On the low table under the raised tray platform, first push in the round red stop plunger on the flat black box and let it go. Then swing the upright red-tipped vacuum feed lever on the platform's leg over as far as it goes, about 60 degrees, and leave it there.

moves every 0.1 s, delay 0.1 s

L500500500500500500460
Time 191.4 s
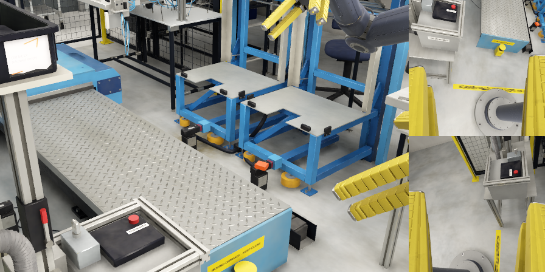C527 R549567519452544424436542564110e623595614 L555574377458559569567468567110e623606304

L494505505499500500460
L485512514498500500460
L477519522497499501460
L472524527496499501460
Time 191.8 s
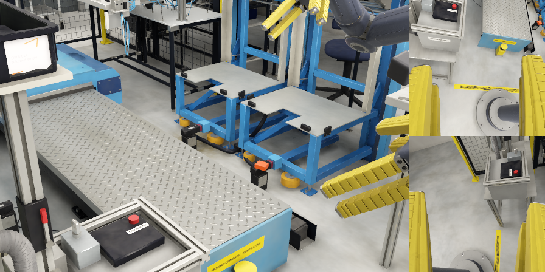C527 R549567519452544424436542564110e623595614 L549579382458561567567471568087e619607306

L469526530496499501460e472510517
L467527531496499502460e469512521
L467527531496499502460e471512522
L467526531496499501460e471511523
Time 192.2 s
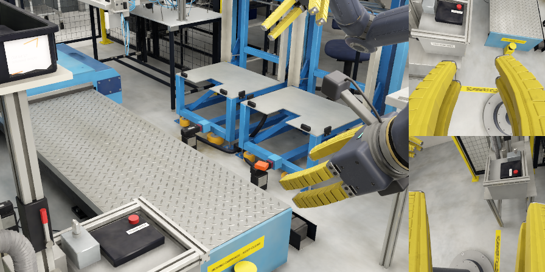C527 R549567519452544424436542564110e623595614 L535591395457564563567476570033e606611314

L467526531496499501467e471511525
L468527532495498502500
L468527531495498502500
L467527531496499502500
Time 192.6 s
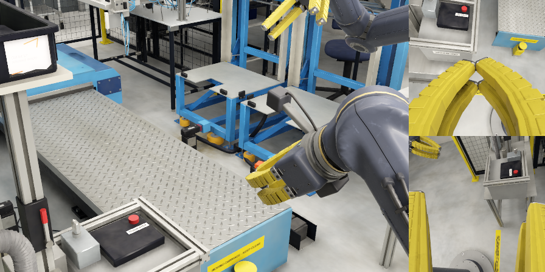C527 R549567519452544424436542564110e623595614 L523601407455567559566481573000e597614322

L467527531496499501500
L467527532496499501500
L467526531495499502500e478510534
L468527531495499502500e478504529
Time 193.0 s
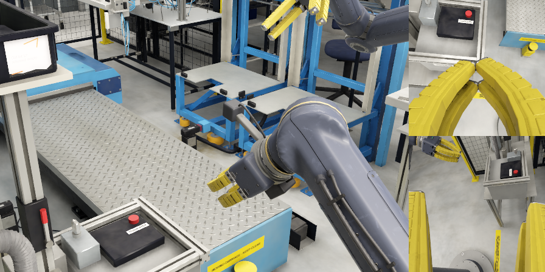C527 R549567519452544424436542564110e623595614 L508612421454570554566486574000e586618334

L467527531496498502500e478496523
L467527530496498502500e477492520
L468527531496499501500e477493525
L468527531496499501500e477492526
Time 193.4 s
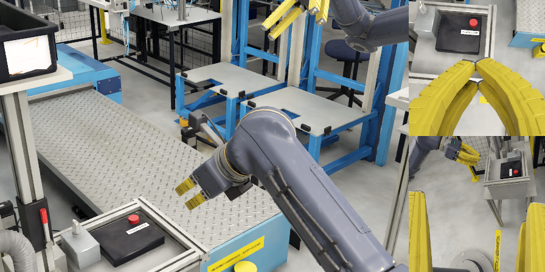C527 R549567519452544424436542564110e623595614 L492626436452573548565493576000e573616348

L468526531496499502500e476488525
L469524528496499502500e478490526
L474521524497499501500e482493526
L480517519497499501500e486492520
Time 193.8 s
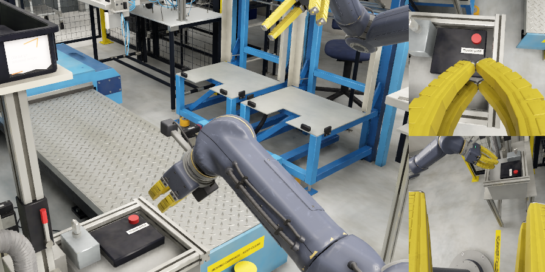C527 R549567519452544424436542564110e623595614 L479636448451575543564498577000e564612359

L488510511e490492511
L495504505
hold
hold
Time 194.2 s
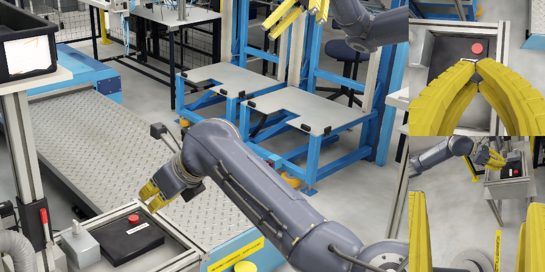C527 R549567519452544424436542564110e623595614 L476639451450576542564500577000e562610362

L498500501
L490504508
L480509517e488493521
L473514524e484489529
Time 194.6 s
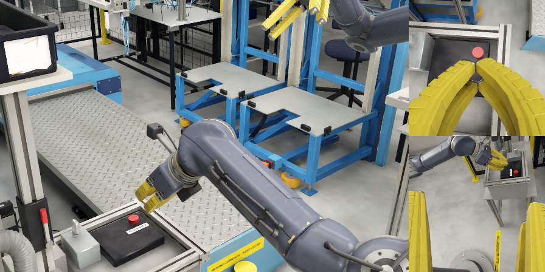C527 R549567519452544424436542564110e623595614 L473640454450576542564500577000e561610364

L470517524
L477520519
L485522513
L493519506
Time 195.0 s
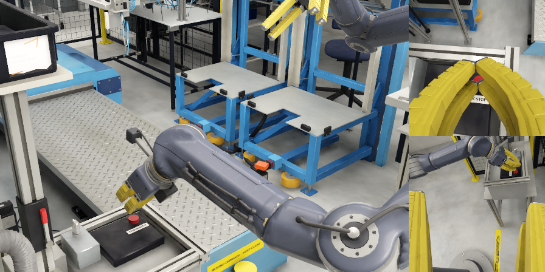C527 R549567519452544424436542564110e623595614 L462649463450576542564500577000e555608380

L498516502
L500512500
L500510499
hold
